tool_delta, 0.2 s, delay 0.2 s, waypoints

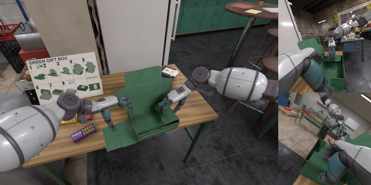R 165 638 529, -22 97 -7, -92 -23 -31, 56, tips 21 20 153, 30 96 155, 6 96 154. L -89 561 430, 48 88 -3, -61 31 -73, 111, tips 21 8 153, 30 -124 155, 6 -124 154. Base. Camera 1505, -1 68 73, 100 1 0

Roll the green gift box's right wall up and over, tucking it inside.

R501498503502501501499t501501500i500500500m500497500 L509503501520519479508t501506499i500495499m500494500 B500500501
